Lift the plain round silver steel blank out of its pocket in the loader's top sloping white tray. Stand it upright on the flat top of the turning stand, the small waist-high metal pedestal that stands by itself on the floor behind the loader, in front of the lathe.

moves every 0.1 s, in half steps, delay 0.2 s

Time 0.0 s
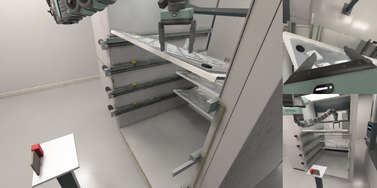C532 R537544402512599503415508552110e477483415

hold
B503505505
B509516515
B516528527
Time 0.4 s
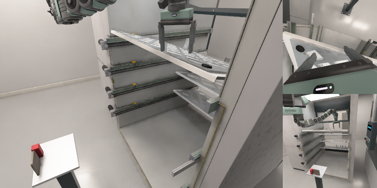C532 R537544403512599503415508552110e477483415

B519534533
B517532530
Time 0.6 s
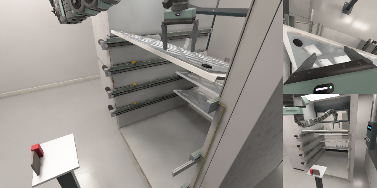C532 R543544411512599504414509550110e481483419

B511520519
hold
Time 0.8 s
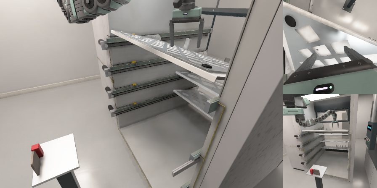C532 R554544427512599504411509545110e491483431

hold
hold
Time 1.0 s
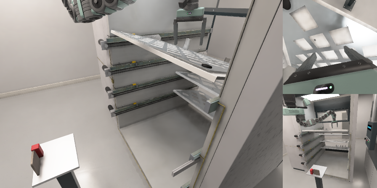C532 R558544435511599504410508543110e498483440

hold
hold
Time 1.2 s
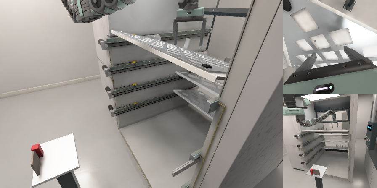C532 R558544433511599504410508543110e497483440

hold
R509494506497492496500
R520488517492484491500
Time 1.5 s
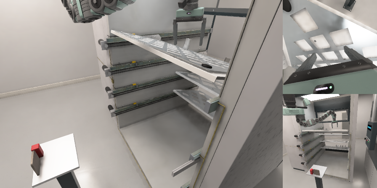C532 R557544433511599504410509543110e497483439

R532482528487474486500
R539480535484468483500
